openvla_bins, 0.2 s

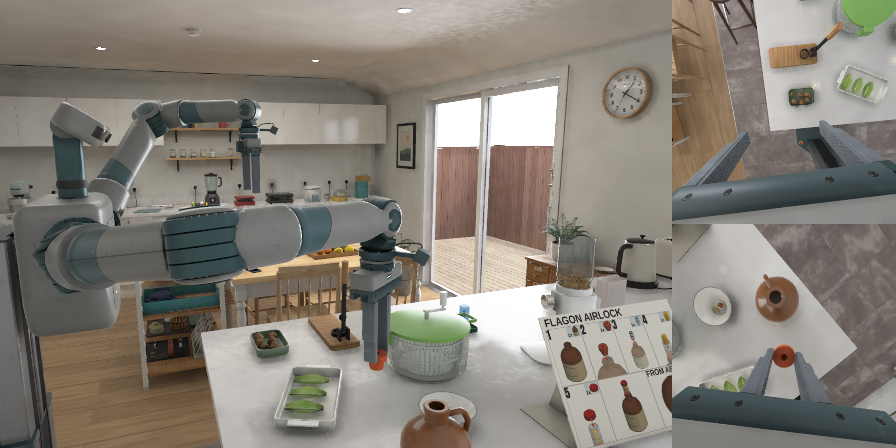R 78 244 888, 0 99 17, -52 15 -84, 39. L -289 -123 1582, 1 99 17, 39 15 -91, 128. Base. Camera 680, -1 -99 -17

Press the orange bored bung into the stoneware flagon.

133 129 127 128 128 128 59 128 128 128 128 128 128 255 128 128 128
